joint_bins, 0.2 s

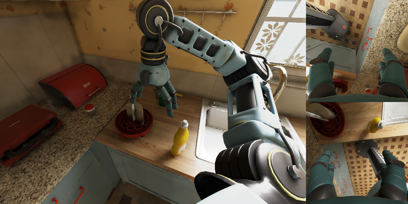R joints 112 65 -75 120 -62 114 40, 349 -239 1253, -1 0 -100, -92 -40 1, 112, tips 18 -66 131, 19 66 131, -19 66 131, -19 -66 131. L joints 96 68 -70 129 -72 108 109, 350 235 1184, 0 0 -100, 71 71 0, 112, tips 19 66 131, 19 -66 131, -19 -66 131, -19 66 131. Torso joints 790. Base. Head -39 40. Camera 121 -52 1501, 60 -49 -64, -63 -78 0

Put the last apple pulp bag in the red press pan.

129 130 129 130 129 128 128 255 128 128 128 128 128 128 128 128 128 128 128 128 129 128 129 130 129 128 130 255 128 128 128 128 128 128 128 128 128 128 128 128 128 118 120 125 128 128
